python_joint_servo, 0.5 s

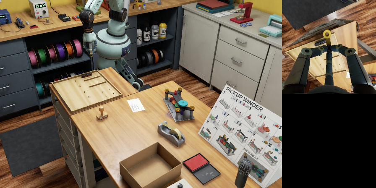R joints 81 27 97 13 56 -100, 71 -503 965, 2 1 -100, 98 19 2, 10, tips 0 -12 145, 12 7 146, -11 7 145. Torso joints 233. Base. Camera 1247 -1882 1824, -41 72 -56, 87 49 1
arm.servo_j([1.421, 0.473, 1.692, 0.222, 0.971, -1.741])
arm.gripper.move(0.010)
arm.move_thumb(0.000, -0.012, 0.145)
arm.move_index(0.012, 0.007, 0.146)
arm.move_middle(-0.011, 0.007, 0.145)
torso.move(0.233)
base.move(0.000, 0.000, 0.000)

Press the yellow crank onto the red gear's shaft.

arm.servo_j([1.418, 0.474, 1.689, 0.221, 0.972, -1.737])
arm.gripper.move(0.000)
arm.move_thumb(0.000, 0.002, 0.137)
arm.move_index(-0.007, -0.004, 0.133)
arm.move_middle(0.005, -0.005, 0.135)
base.move(0.029, 0.007, 0.000)
